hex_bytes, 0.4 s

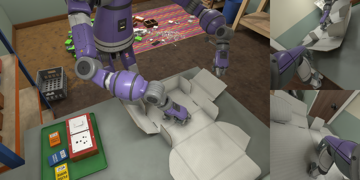R 167 678 423, 0 100 -1, 98 0 -17, 29, tips 15 16 107, 16 77 107, 6 44 75, -10 40 66. L 416 645 686, -2 100 -10, 14 10 98, 28, tips 16 -17 107, 16 -77 108, 6 -43 74, -10 -41 66. Base. Camera 677, -2 74 67, 100 3 0

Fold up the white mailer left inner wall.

800800800800800800AC68008008008008008008008008008008008009E36378038D281F8E3B51800800800800800800800800800800800800800800800
